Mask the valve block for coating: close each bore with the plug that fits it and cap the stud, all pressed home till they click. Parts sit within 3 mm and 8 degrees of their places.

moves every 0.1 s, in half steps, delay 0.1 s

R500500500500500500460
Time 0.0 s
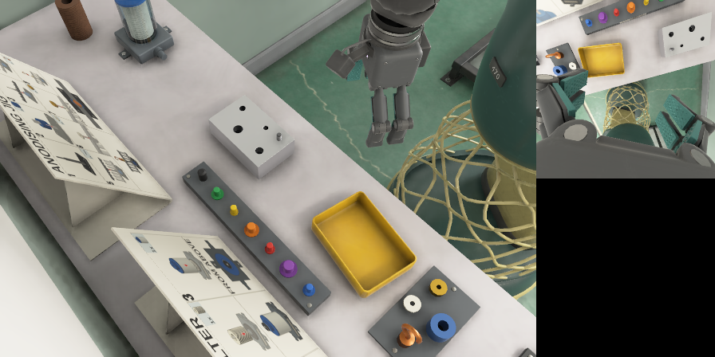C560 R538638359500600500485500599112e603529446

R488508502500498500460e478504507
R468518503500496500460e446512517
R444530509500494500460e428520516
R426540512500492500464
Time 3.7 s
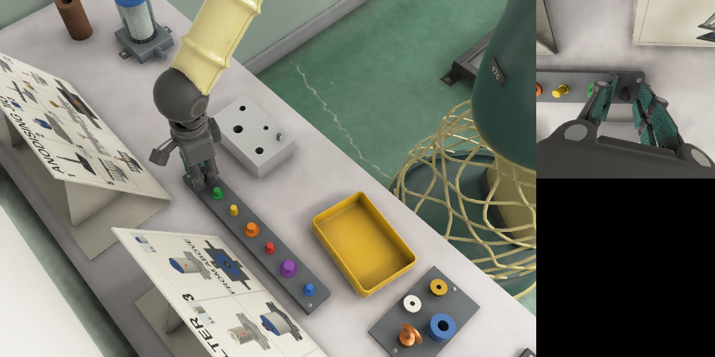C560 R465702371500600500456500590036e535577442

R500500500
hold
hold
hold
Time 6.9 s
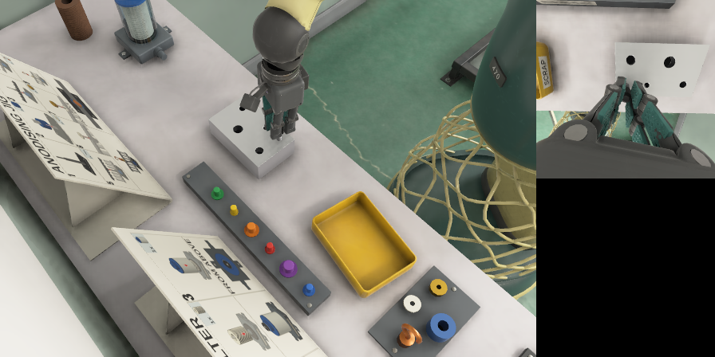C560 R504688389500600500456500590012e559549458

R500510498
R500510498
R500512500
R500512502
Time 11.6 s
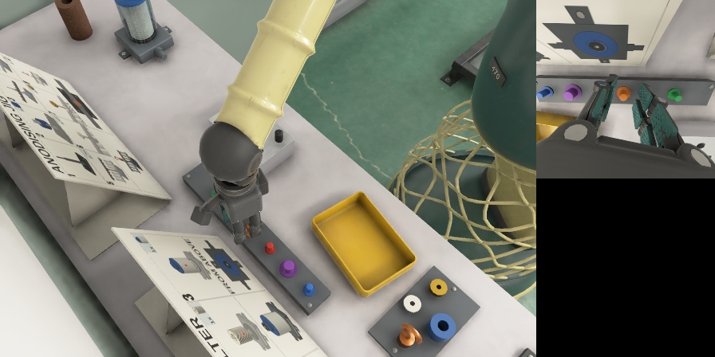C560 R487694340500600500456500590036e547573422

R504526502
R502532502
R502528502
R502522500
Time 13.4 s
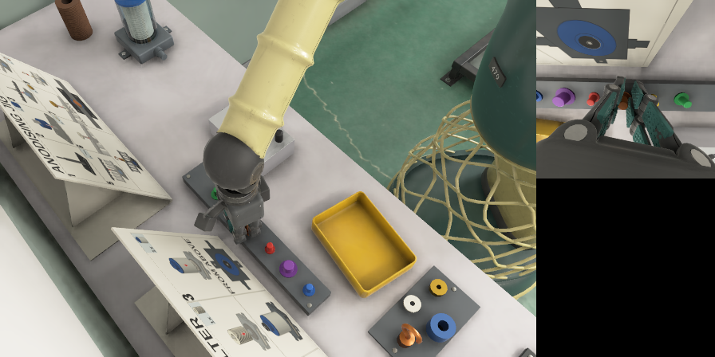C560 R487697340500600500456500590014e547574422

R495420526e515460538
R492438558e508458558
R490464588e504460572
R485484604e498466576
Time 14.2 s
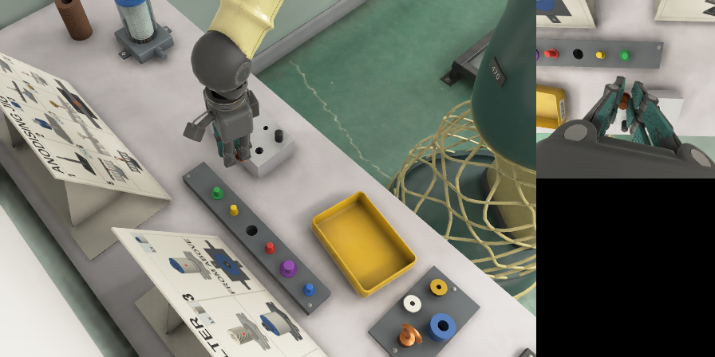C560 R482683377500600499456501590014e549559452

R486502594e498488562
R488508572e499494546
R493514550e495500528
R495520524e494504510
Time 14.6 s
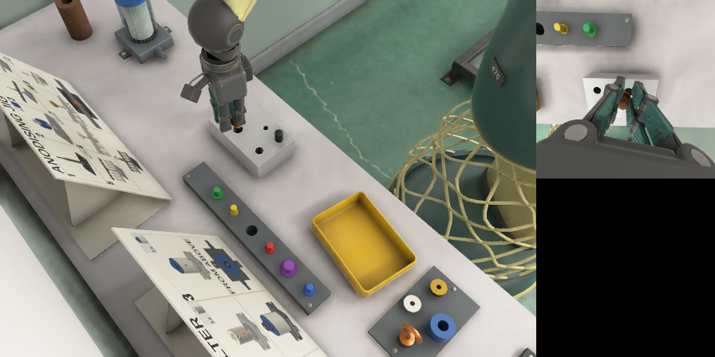C560 R480685393501600500456501590014e548557463

R498520508e492506500
R500516502e494506496
R500508502e498502498
Re500502500
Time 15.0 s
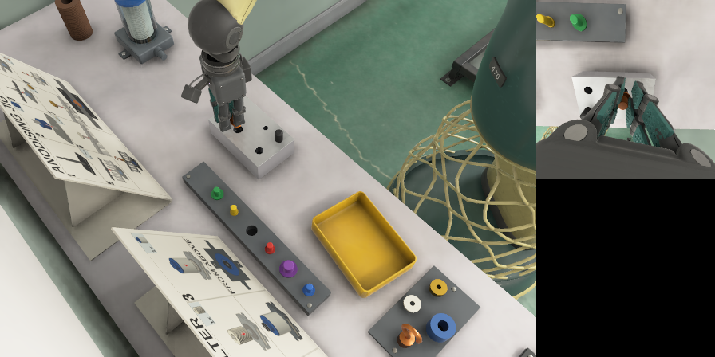C560 R479689395501600500456500590014e547558462

hold
hold
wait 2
R500502498
R500504498
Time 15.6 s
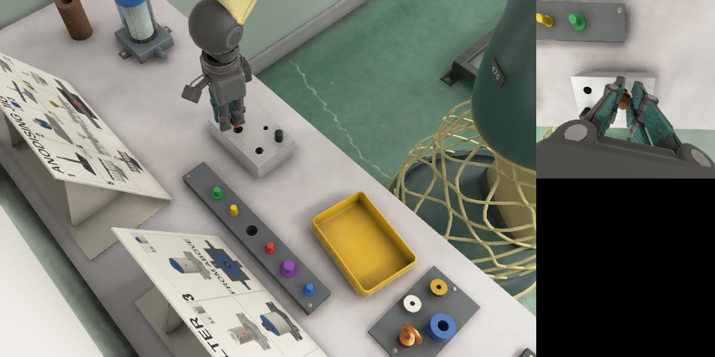C560 R479689395501600500456500590014e547558462

R502506498
R502508498
R500510498
R500512500
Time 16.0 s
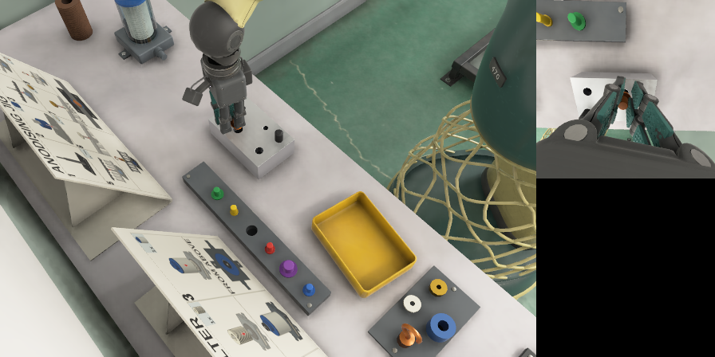C560 R479691394501600500456500590014e546559462

R500512500
R500512500
R500510500
R500510500
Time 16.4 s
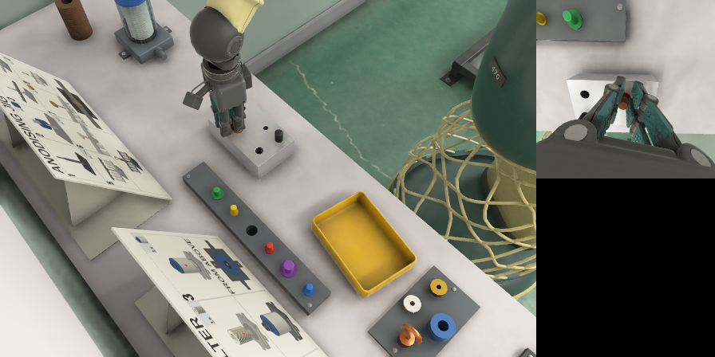C560 R479693394501600500456500590014e545560461

R500510500
R500512500
R500512500
R500512500
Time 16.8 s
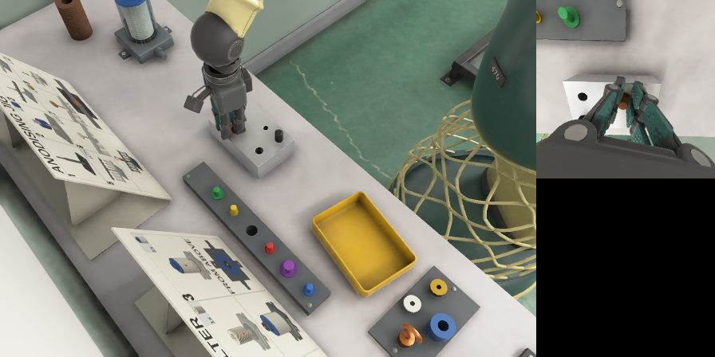C560 R479695394501600500456500590014e544561460

R498514500
R500500500
R498500500
hold
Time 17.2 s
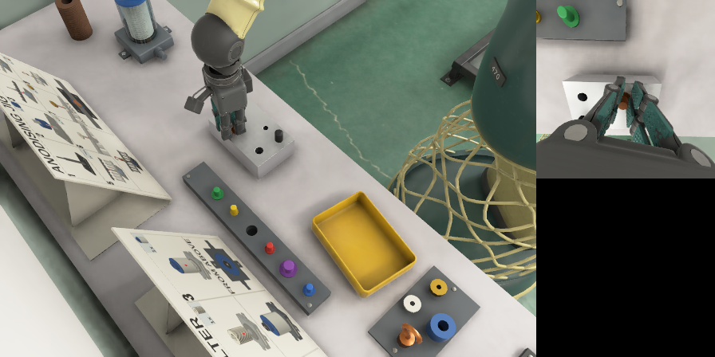C560 R479695394501600500456500590014e545561460

hold
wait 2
R498500500500500502515
R498500500500500502509
hold
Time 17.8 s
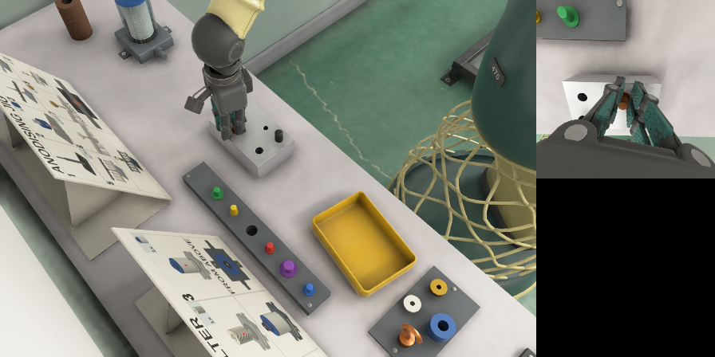C560 R479696394500600500456500590024e545561460

R500500500
hold
R502484500
R502462498
R496450482
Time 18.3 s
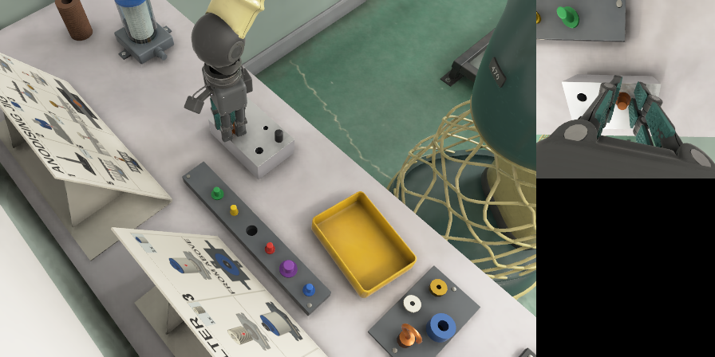C560 R479693394500600500456500590023e547559461

R489452458500500500513
R484472434
R480494417
R476508409e476540437
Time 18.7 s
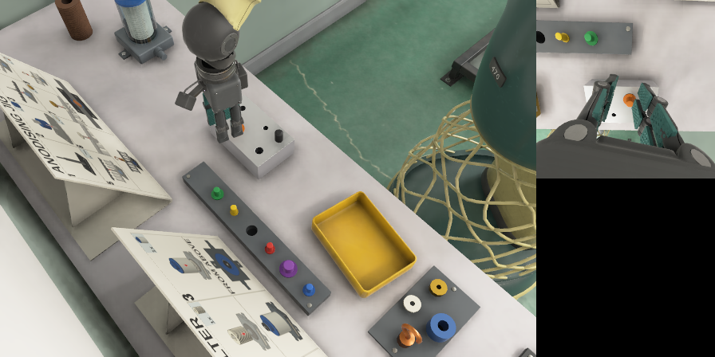C560 R477685384500600500456500590036e546561452

R476512407
R478518417
R484524430
R489528452
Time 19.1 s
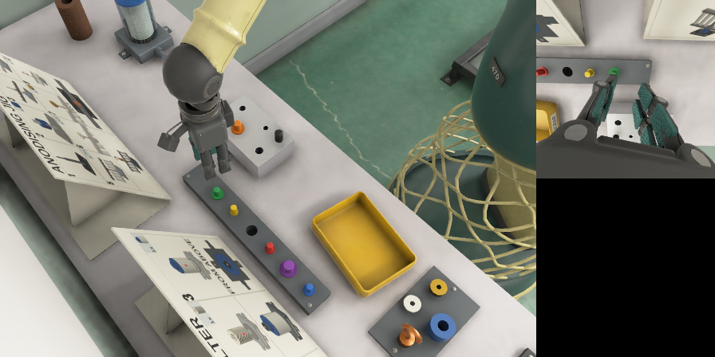C560 R472688365500600501456500590036e542571439

R495526478
R496518494
R498510498
R498506498
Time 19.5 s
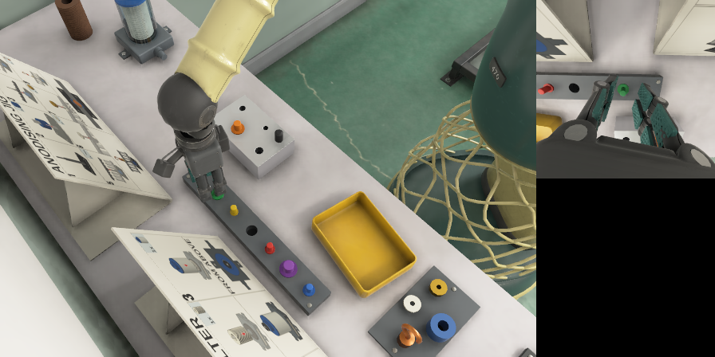C560 R470693360500600500456500590036e540574436

R500502500
hold
hold
hold
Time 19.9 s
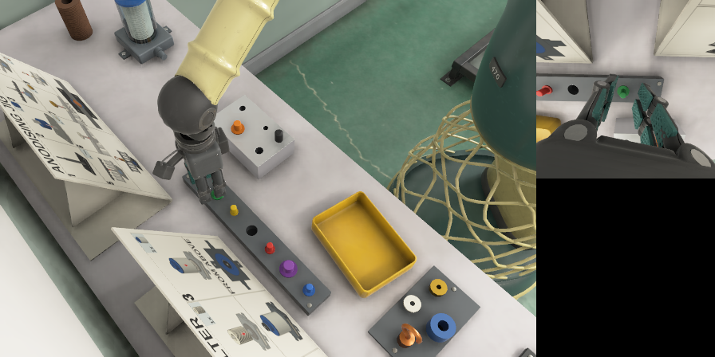C560 R470694360500600500456500590036e540574436

R500502500
R500514498
R500526496
R498532498
R498532500
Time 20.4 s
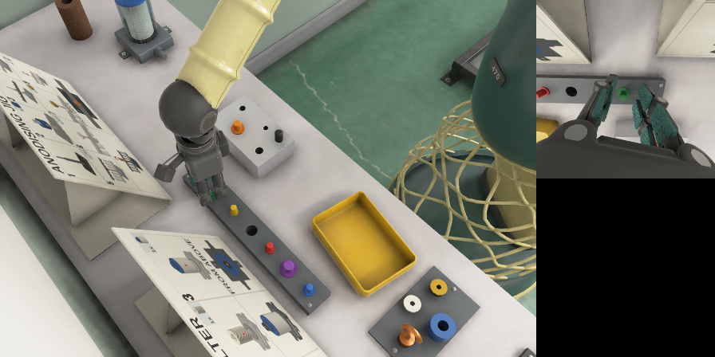C560 R470698359500600500456500590036e539576434

R500524500
R500516500
hold
hold
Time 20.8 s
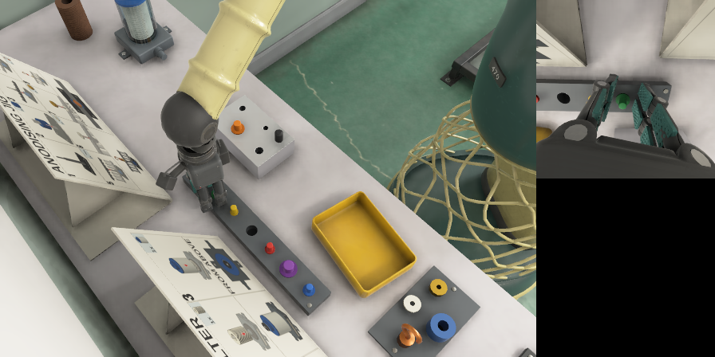C560 R470702359500600500456500590036e538578433

R500498500500500500464
hold
R500500500
hold
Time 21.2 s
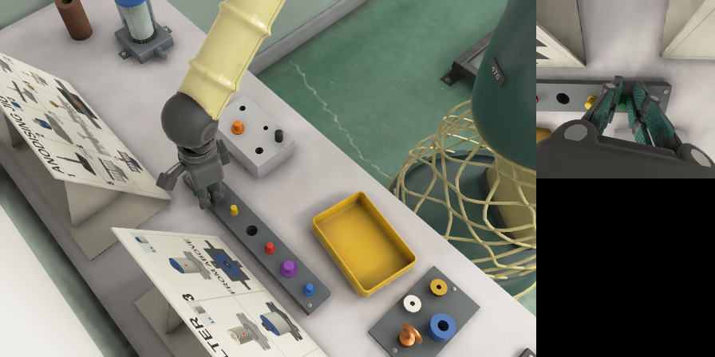C560 R470702359500600500456500590011e538578433

hold
hold
R502476502
R504450502e512476518
R510424508
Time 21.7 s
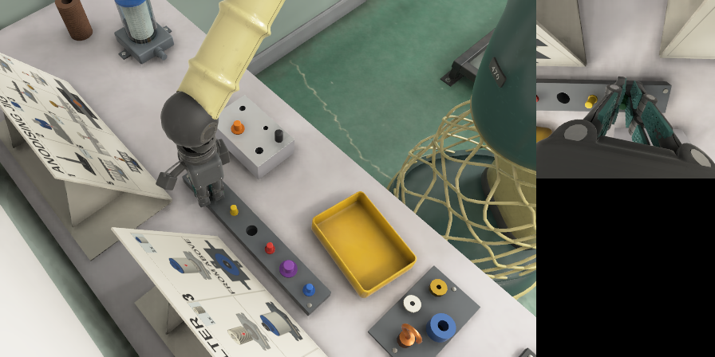C560 R470699360500600500456500590011e539576435

R520420519
R539436539
R558464560
R564484568
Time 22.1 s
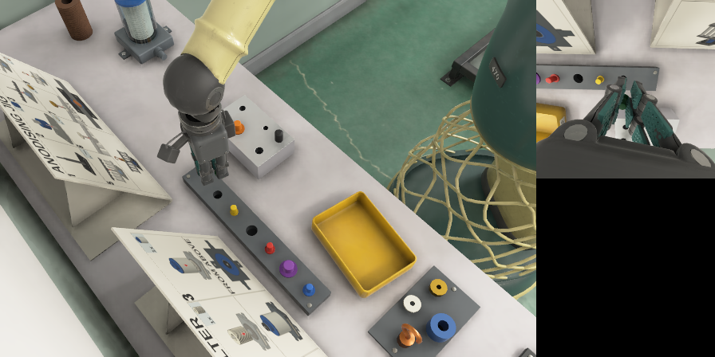C560 R476684366499600500456500590011e547563444

R564496568
R553506553
R537514539e511484528
R517520520e498498514
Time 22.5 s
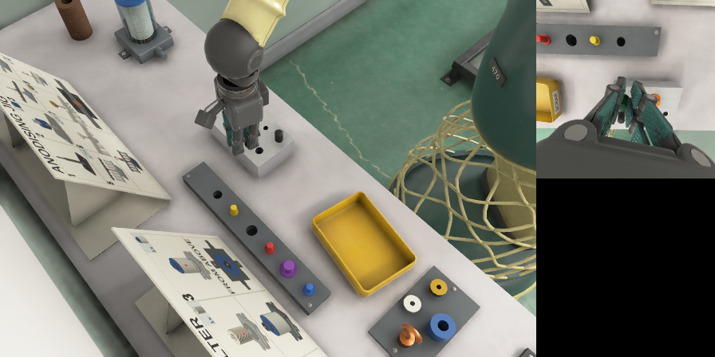C560 R489684379499600500456500590011e553555452

R506522506
R502518500
R500510498
R500502500
